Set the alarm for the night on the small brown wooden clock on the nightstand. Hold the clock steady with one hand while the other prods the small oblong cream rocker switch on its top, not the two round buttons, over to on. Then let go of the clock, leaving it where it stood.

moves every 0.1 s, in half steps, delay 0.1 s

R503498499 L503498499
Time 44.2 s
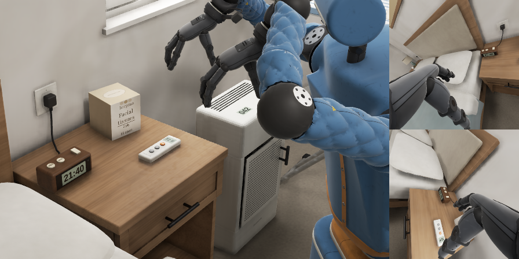C529 R500664646500600500401500485096t517487622i529606624m506607625r482607621e558653710 L522642553500600500599500515096t517513622i529394623m506393625r482393621e539613482

Lt507496501i500497499m500499500
R503496499 Lt537474501i501488494m500491498r500496499
Lt558444488i503473483m500475493r499487495
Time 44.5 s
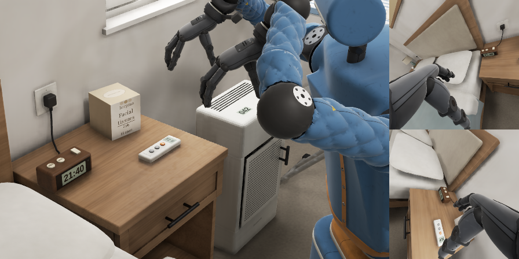C529 R500664646501600500401501485096t517487622i529606624m506607625r482607621e558653710 L522642553500600500599500515096t522510623i529392623m506392625r482393621e539613482

Lt550419467i504469477m500467487r497473485
Lt510413454i503477481m500471484r497470480
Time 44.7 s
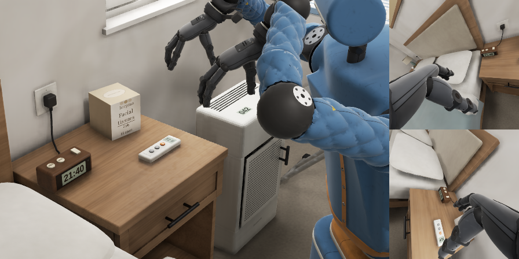C529 R500664646501600500401501485096t517487622i529606624m506607625r482607621e558653710 L522642553500600500599500515083t568475618i531377615m506375621r481384618e539613482

Lt482437464m500480484
Lt481471484i501494494m500491491
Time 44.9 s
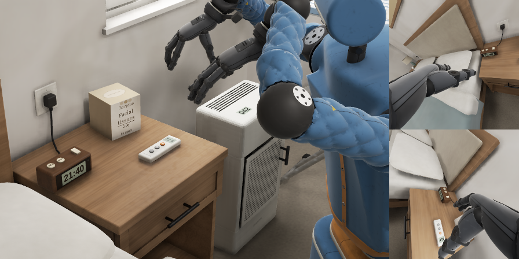C529 R500664646501600500401501485096t517487622i529606624m506607625r482607621e558653710 L522642553500600500599500515041t579417584i532364604m506356610r479362604e539613482

Lt489492497i500496496m500499499
L502498497t495503506i499505504m500525517r501512510
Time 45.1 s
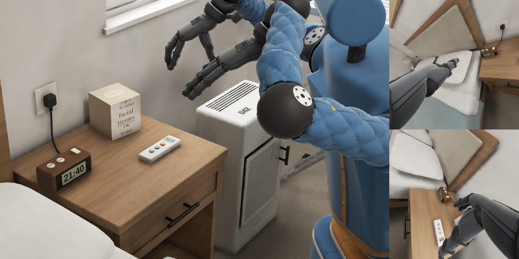C529 R500664646500600500401501485096t517487622i529606624m506607625r482607621e558653710 L522642553500600500599500515029t564401576i533361601m506350604r478358600e539613482

Lt491511513i498513511m500581515r506559521
Lt483517516i497526518m500603475r509597493
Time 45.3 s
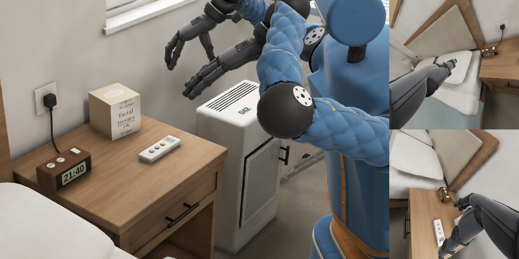C529 R500664646500600500401500485096t517487622i529606624m506607625r482607621e558653710 L522642553500600500599500515020t561402580i532364604m506367617r479367607e539613482

Lt477515511i498520513m500574445r507585450
Lt484513508i499513507m500528452r502542440
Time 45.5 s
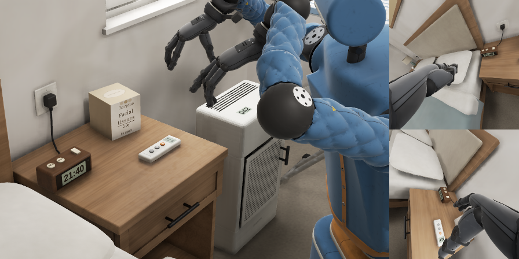C529 R500664646500600500401500485096t517487622i529606624m506607625r482607621e558653710 L522642553500600500599500515000t550413591i531380616m506449603r486442610e539613482

Lt492506501i499507503
Lt497504502m500500493
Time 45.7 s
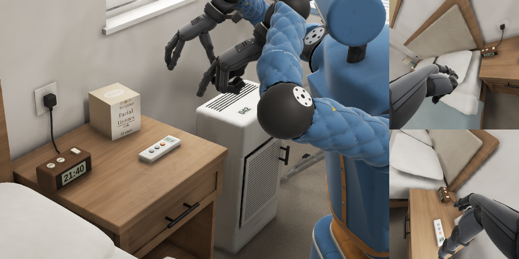C529 R500664646500600500401501485096t517487622i529606624m506607625r482607621e558653710 L522642553500600500599500515000t538420595i530387619m506460571r487463565e539613482

Lt497502501i500502501m500500495r500499498
Rt507504501i500503499m500501500 Lt498501501
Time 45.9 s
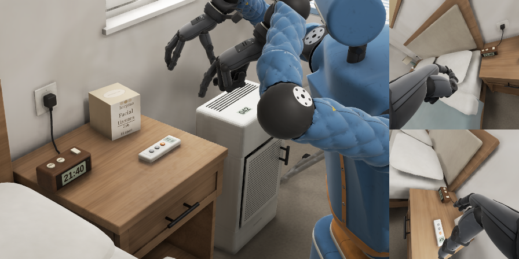C529 R500664646501600500401501485096t517487622i529606624m506607625r482607621e558653710 L522642553500600500599500515000t537422595i530390621m506460567r487463559e539613482

Rt537526501i501512494m500509498r500504499 Lt499500499m500500498
Rt558556488i503527483m500525493r499513495
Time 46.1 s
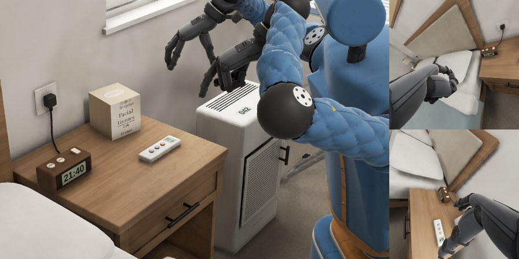C529 R500664646501600500401501485096t522490623i529608623m506608625r482607621e558653710 L522642553500600500599500515000t535423596i530390621m506460565r487462560e539613482

Rt550581467i504531477m500533487r497527485
Rt510587454i503523481m500529484r497530480
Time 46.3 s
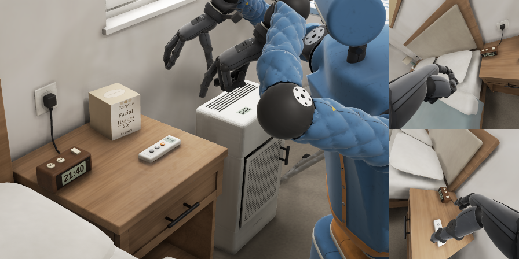C529 R500664646501600500401501485083t568525618i531623615m506625621r481616618e558653710 L522642553500600500599500515000t535422595i530390621m506460565r487462560e539613482

Rt482563463m500520484
Rt481529484m500509491
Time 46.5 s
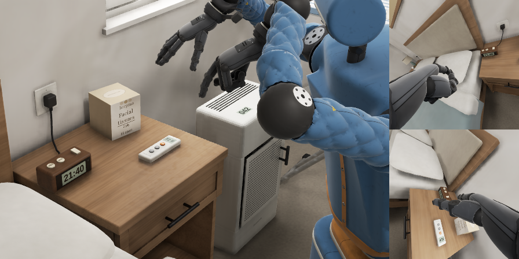C529 R500664646501600500401501485040t579583584i532636604m506644610r479638604e558653710 L522642553500600500599500515000t535422594i530390621m506460565r487462560e539613482

Rt489508497i500502498m500502498
Rt496492507i498480515m500479514r501491508
